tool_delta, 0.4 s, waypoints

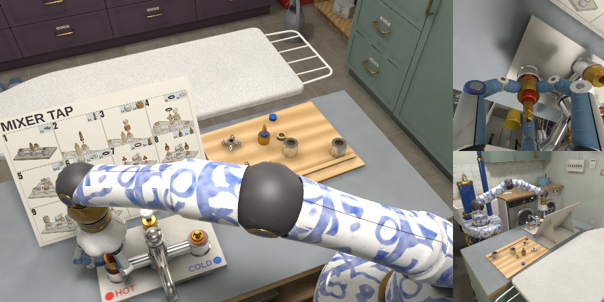R -251 787 427, 0 100 0, 96 0 28, 27, tips 0 -22 132, 19 11 132, -18 10 132. Base. Camera 853, -2 73 68, 100 3 0

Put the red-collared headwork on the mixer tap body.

R500500500500500491501t500499500i501500500m499501500 B500500500
